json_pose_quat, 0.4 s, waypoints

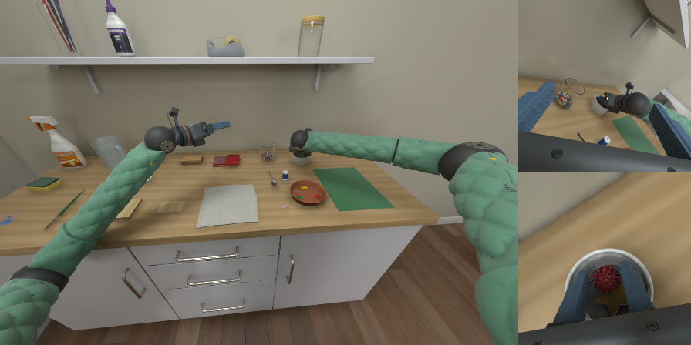R 985 -317 953, 66 -31 -69, -43 -90 0, 35. L 808 92 1177, 66 -75 -7, -65 -62 44, 110. Camera 153 -8 1407, 82 -7 -56, -9 -100 0
{"right": {"position": [0.985, -0.317, 0.953], "rotation": [0.086, 0.896, -0.203, 0.386], "gripper": 0.035}, "left": {"position": [0.808, 0.092, 1.177], "rotation": [0.412, 0.718, -0.141, 0.542], "gripper": 0.110}}

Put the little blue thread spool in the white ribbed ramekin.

{"right": {"position": [0.946, -0.294, 0.996], "rotation": [0.068, 0.906, -0.159, 0.386]}, "left": {"rotation": [0.412, 0.718, -0.141, 0.543]}}
